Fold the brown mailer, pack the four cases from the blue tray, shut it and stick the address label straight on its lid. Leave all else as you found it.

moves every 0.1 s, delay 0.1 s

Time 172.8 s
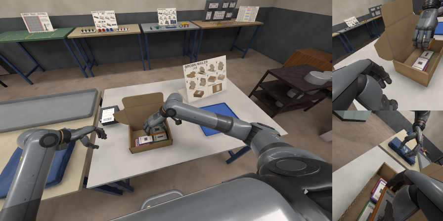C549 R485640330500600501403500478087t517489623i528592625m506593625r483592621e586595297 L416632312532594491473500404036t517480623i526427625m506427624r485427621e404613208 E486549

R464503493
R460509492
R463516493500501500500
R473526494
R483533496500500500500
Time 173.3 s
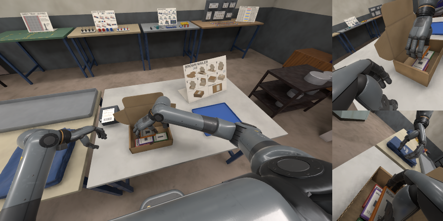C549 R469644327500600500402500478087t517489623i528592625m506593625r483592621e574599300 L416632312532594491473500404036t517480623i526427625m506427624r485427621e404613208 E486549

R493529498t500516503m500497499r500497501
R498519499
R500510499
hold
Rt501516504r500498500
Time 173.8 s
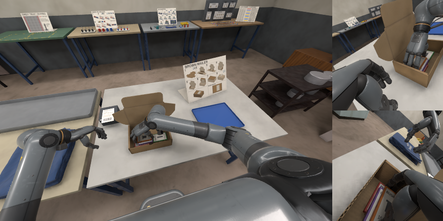C549 R464656326500600500402500478086t516489622i528591624m506592624r483592621e569603299 L416632312532594491473500404036t517480623i526427625m506427624r485427621e404613208 E486549

hold
R500503500t501512503i500491500m500499500r500499500
Rt500505501i500497500
Rt500501500i500501500m500501500r500501500
Rt500499500i500501500m500502500
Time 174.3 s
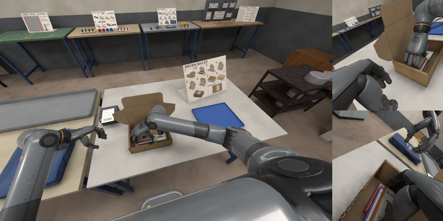C549 R464656326499600500402499478087t516488622i528591624m506592624r483592621e569603299 L416632312532594491473500404036t517480623i526427625m506427624r485427621e404613208 E486549

Rt500499500i500502500m500503500r500502500
Rt500499500i500502500m500503500r500503500
Rt500497499i501507500m500508500r499508500
Rt501499500i501511500m500516500r499509500
Rt501501500i501508500m500516499r499508500
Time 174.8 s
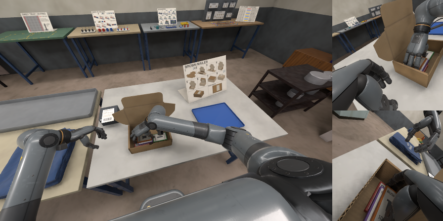C549 R464657326500600500402500478094t516485621i528596624m506596624r483597621e569603298 L416632312532594491473500404036t517480623i526427625m506427624r485427621e404613208 E486549

Ri501505499m500513499r499506500
R500497500m500508498
R500487500t500501501r500502500
R500478500m500502499
R500483499
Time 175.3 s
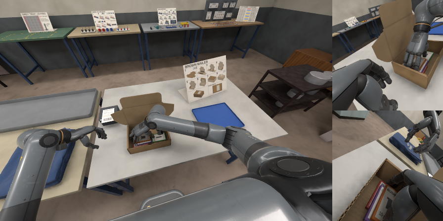C549 R464654326500600500402500478096t517486621i529604624m506612624r482607621e569602299 L416632312532594491473500404036t517480623i526427625m506427624r485427621e404613208 E486549

Rm500499500
hold
Rm500498500
Rm500497500
R500500500
Rm500497501
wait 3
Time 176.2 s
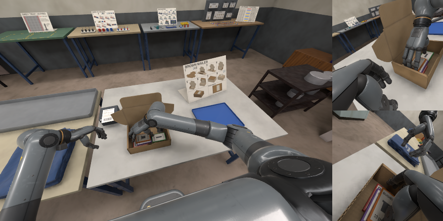C549 R464650325500600500402500478096t517487622i529604624m506607625r482607621e569601300 L416632312532594491473500404036t517480623i526427625m506427624r485427621e404613208 E486549

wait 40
R509492502t500512502i499495501m500495500r500495500 Lt500498500i500501500r500503500
R518484504499503500500t500517502i499489501m500489500r501489500 Lt500492499i500504499m500501500
R516484502498519499500t500516501i499490500m500488500r501489500 Lt500498500i500502500r500501500
R510486499497535498500t500511500i499493499m500488500r501489500 Lt500495499i500503500r500501500
R507487497496541497500t500511500i499493499m500488500r501489500e507518477 Lt501488497i499507498m500504499
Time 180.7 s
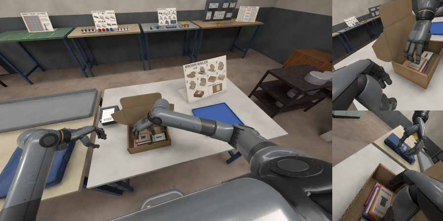C549 R470645326501600498401501490076t517503624i528593626m506597625r483597621e575600298 L416632311533594491473500404030t517475623i526430624m506428624r485429621e404613208 E486549

R506488496496540497500t500513500i499490500m500488500r501489500 L499500502500499498500t500499500i500501500m500500501
R506489495497538497500t500513500i499489500m500488500r501489500 L497503517500493488500t500505502i500497501m500501501
R507491493497535498500i499489500m500488500r501488500 L494505532499486478500t499508502
R508495491497533498500t500501500i499489500m500493500r501489500 L492508541499483475500
R508499490498530498500t500501500i499495500m500495500r500495500 L493510543500483476500
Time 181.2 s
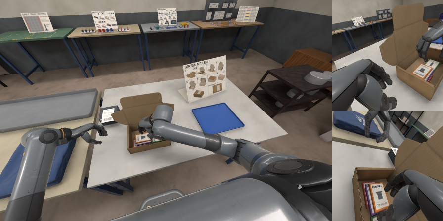C549 R474639324501599489420508559042t517520624i526579625m506578625r485579621e576610287 L415633319549587494483503401029t517475624i526430625m506429625r485430621e406615214 E486549

R509501488498527498500t500501499m500499499r500497500 L500506543500483476500t500501500
R510502488498525497500t501513497i500494498m500495499 L511499539500484476500
R511501489498522497500t500501500i500497500m500499500 L524491527500485477500
R511499490498520498500t500508499i499493499m500497500 L531485515500486480500
R512497491498517499500t499495501i500502500m500500501 L522489505500491488500
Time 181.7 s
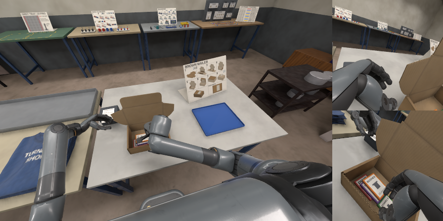C549 R479639318499599485459514590028t518527622i526570624m506572624r485573621e572616277 L420632340582555513514502401031t517477624i526429625m506430625r485430621e416620226 E486549

R511498491499514499500i500503500 L508496501
R506507495499508499500m500501500
R501520499
R500534500 L500500500
R501540500e510500492
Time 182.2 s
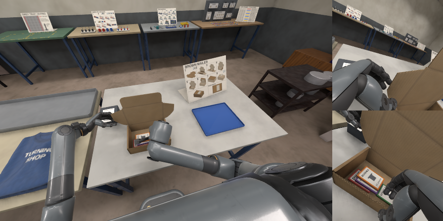C549 R484642315496598483478516596033t517522623i526572624m506572624r485573621e572619271 L426629342586546520522500402031t517477624i526429625m506430625r485430621e421622225 E486549

R502526500
R501509499
hold
R499500500
Rt500503500i500498500m500498500r500496500
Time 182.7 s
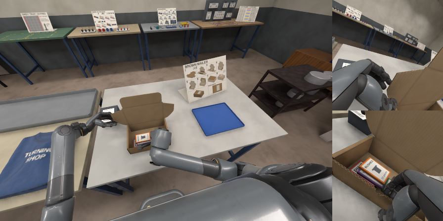C549 R484653315497598483478516596034t517522623i526572624m506572624r485573621e575619269 L426629342586547520522500402031t517477624i526429625m506430625r485430621e421622225 E486549

Rt500505500i500496500m500495500r501494500
Rr501494500 L500500500
Rt500504500i500496500m500495500r501494500
Rt500503500i500496500m500495500r501494500
Rt500503500i500496500m500495500r501494499
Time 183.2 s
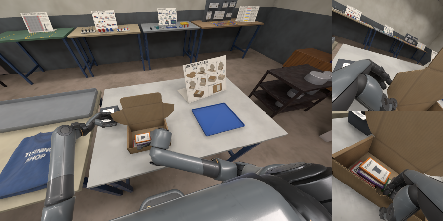C549 R484653315497598483478516596024t517527623i525568624m506567624r486566621e574619269 L426629342586547520522500402031t517477624i526429625m506430625r485430621e421622225 E486549

Rt500503500i500496500m500495500r501494499
Rt500504500i500496500m500495500r501494500
Rt500504500i500496500m500495500
Rt500504500i500496500m500495500r500495500
Rt500504500i500496500m500495500r500495500
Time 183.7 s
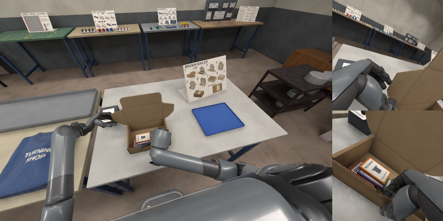C549 R484653315497598483478516596012t517532623i525562624m506559625r487557621e574619269 L426629342586547520522500402031t517477624i526429625m506430625r485430621e421622225 E486549

Rt500504500i500496500m500495500
Rt500504500i500495500m500495500
Rt500499500i500495500r500499499
Rt500499500i500495500m500500499
Rt501508498i500497499m500497499r500498499
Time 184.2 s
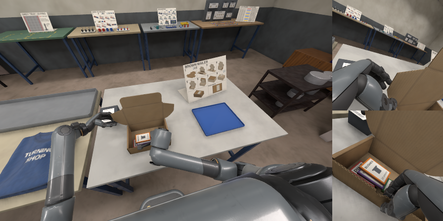C549 R484653315497598483478516596002t517535624i524555625m506553625r487553621e574619269 L426629342586547520522500402031t517477624i526429625m506430625r485430621e421622225 E486549

Rt502523492i499491496m500493497r500497499
Rt504534483i499484491m500489494r500495498
Rt505536481i499482490m500488493r500494497
R499500500m500487493
hold
hold
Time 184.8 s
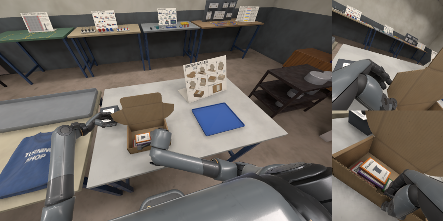C549 R483653315497598483478516596000t516538623i524552623m506552624r487552621e574619269 L426629342586547520522500402031t517477624i526429625m506430625r485430621e421622225 E486549

hold
hold
R499500499
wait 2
R499500500
hold
R499502500
R500504500 L500500498
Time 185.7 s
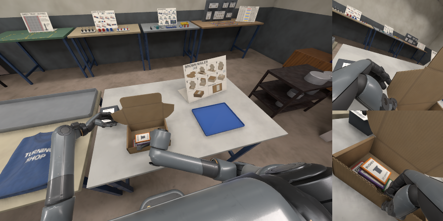C549 R483653315497598483478516596000t516538623i524552623m506552625r487552621e574619269 L426629342586547520522500402031t517477624i526429625m506430625r485430621e421622225 E486549

R500505499 L501500491
R500507499 L502500484499499500500e507503486
L504501476e510504479
L508501471e511503473
Rt507535481i499484492 L514503472500501500500
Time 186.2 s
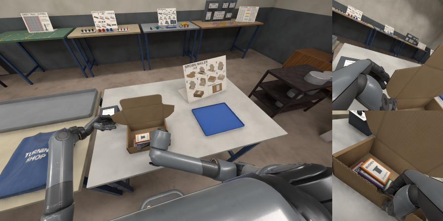C549 R483653315496599483478515596000t516538623i524551623m506552624r487551620e574619269 L427629335586547520523500403032t517477624i526428625m506430625r485430621e424623219 E486549

L520503475i500502499
L527502483i500503499m500500499
L530500493i500504499e503498483
L530497505i500505499e497498494
L527496514
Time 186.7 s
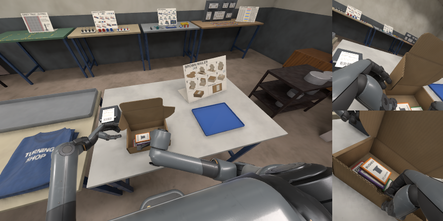C549 R483653315496599483478515596000t516538623i524552623m506552624r487552620e574619269 L438630324586547520523500403032t517477624i526427625m506429624r485430621e430623206 E486549

L522496521
L516498520
L496500502
L476501484i500498501
L469501487
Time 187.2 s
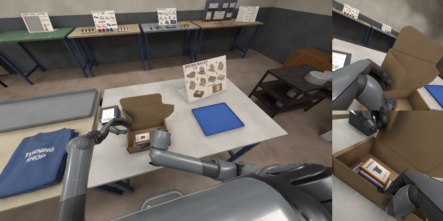C549 R482653315496599483478516596000t516538623i524552623m506552624r487551620e574619269 L446628330586547520522500403030t517477624i525433624m506429624r485430621e430624210 E486549

R500507499 L470501499i500498501
Rm500487493 L471501507
L474501507i500499500
L483500504
hold
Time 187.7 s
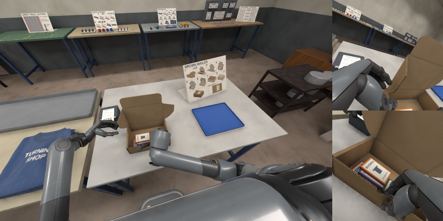C549 R483653315496599483478515596000t516538623i524552623m506552624r487551620e574619269 L431629328586547520522500403031t517477624i526430625m506429624r485430621e423622211 E486549

hold
hold
hold
hold
L499501502
hold
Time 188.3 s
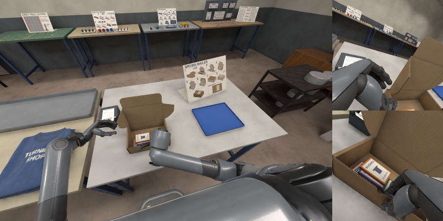C549 R483653315496599483478515596000t516538623i524552623m506552624r487551620e574619269 L430629329586547520522500403031t517477624i526430625m506429624r485430621e422622211 E486549

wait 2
R500505499t504519493i499492497m500493497r500497499 Lt500501500i500499500m500499501r500498500
R500503499t500499500i500499500m500499500r500499500
R500501499i500501500m500501500r500501500 Li500499500m500499500
R500500499t500499500i500501500m500502500r500502500
R500498499t500499500i500502500m500502500r500503500 L500500500
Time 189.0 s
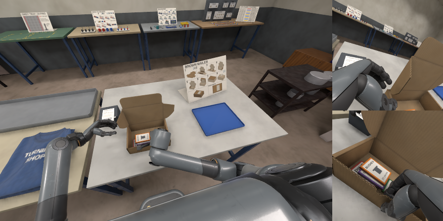C549 R483653315497598483478516596001t516536623i524553624m506553625r487552621e574619269 L429629329586547520522500403033t516478624i526429625m506428625r485428621e422622211 E486549

R500495499t500498500i500503500m500503500r500503500
R502484500t500492500i501510500m500511500r499509500
R504474501t500488500i502516500m500514499r499511500
R505470501t500484500i502519500m500514499r499515500
R504471504500501501500t500483500i502518501m500516500r499516501
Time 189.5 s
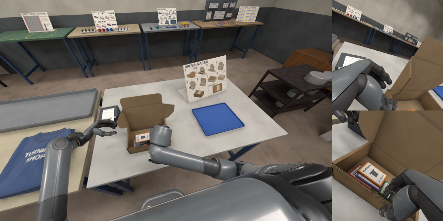C549 R484645315496598483478516596023t516526623i525567624m506566624r486563621e573619270 L429629329586547520522500403033t516478624i526428625m506428624r485428621e422622211 E486549

R498477520499501509500t501484500i501515501m500517501r498519500
R494486537498501517500t501490500r499513500e505497504 L499497499499500502500
R509492541498502520500t500495500r499508500 L494479493496501510500
R529493536499502520500 L490459487493502519500
R543493526499502520500 L495449486492503522500e467487509
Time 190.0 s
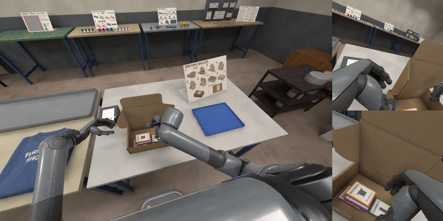C549 R486635329473594480477513596059t517509624i527584625m506585625r484584621e576618270 L428623326581556517522498402033t516478624i526428625m506428624r485428621e420621210 E486549

R549492518499503519500 L505448489492503522500
R550491514499503518500 L523457499492502520500
R549488513499502517500 L538470507492502519500
R545482513499501515500 L547487511493502518500
R539474514498501514500 L552502511494502517500
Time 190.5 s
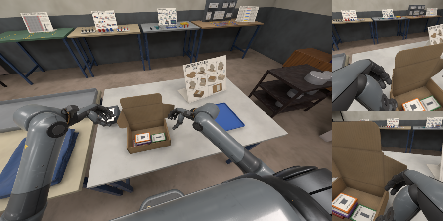C549 R511629339442579481477507597060t517508624i527584625m506585625r484585621e594612254 L437602325553585504520492402033t517478624i526428625m506428624r485428621e403613223 E486549

R524465516498502513500 L552514507494502516500
R507460519499502512500 L547523503494502514500
R491459520499501512500 L541532497495502513500
R480461519499501511500 L535538490496502512500
R473463517499501509500 L527541482496502510500
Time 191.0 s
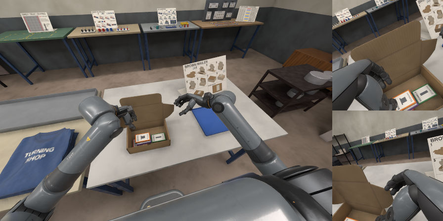C549 R516608349424562481479504598060t517508624i527585625m506585625r484585621e598609257 L462614325526596493520487403033t517478624i526428625m506428624r485428621e402609242 E486549

R469465516499501508500 L518543476496501509500
R467466516499501508500 L508542470497501508500
R467470514500501507500 L501540469497501507500
R479482509500501504500 L499533480498501504500
R493494503 L500528493
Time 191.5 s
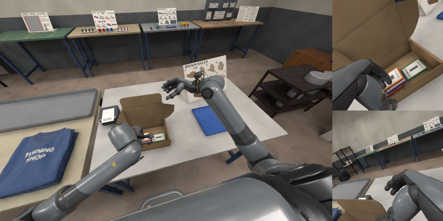C549 R500590357416551481479502598060t517508624i527585625m506585625r484585621e589609274 L468636311511599486521484403033t517478624i526428625m506428624r485428621e404612235 E486549

L501534499
L501539500
L500526500
L499509499
hold
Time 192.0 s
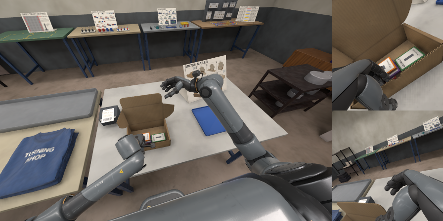C549 R499590358416550481480503598060t517508624i527585625m506585625r484585621e588609276 L468652311510598486520484403033t517478624i526428625m506428624r485428621e404613229 E486549

hold
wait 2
L500499500
hold
L501499500
hold
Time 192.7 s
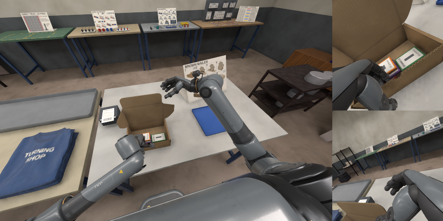C549 R499590358416550481480503598060t517508624i527585625m506585625r484585621e588609276 L468652311510599486520484403033t517478624i526428625m506428624r485428621e404613229 E486549

hold
hold
R495503499t500507500i500496500m500495500r500495500 Lt500494500i500505500m500505500r500504500
R491506498
R490506498i500496500m500495500r500495500 L501500501t500494500i500505500m500505500r500504500
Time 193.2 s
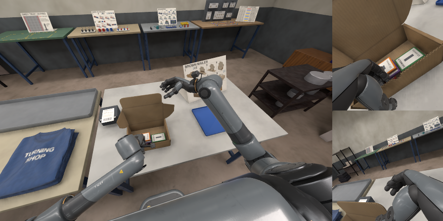C549 R498591358416550481480503598054t517512624i527583625m506582625r484583621e587610276 L468651311510599486520484403028t517475624i526431625m506430624r485430621e404613229 E486549

R490506498501500500500t500504500i500495500m500494500r500495500 Lt500496500i500505500m500505500r500504500
R489507498t500504500i500495500m500494500r500495500 Lt500496500i500505500m500505500r500504500
R490507498i500495500m500494500r500495500 L501500500t500496500i499505500m500505500r500504500
R490506498t500504500i499494500m500494500r500495500 Lt500495500i499505500m500505500r500504500
R490507498t500504500i499494500m500494500r501494500 L501500501t500495500i499505500m500505500r500504500
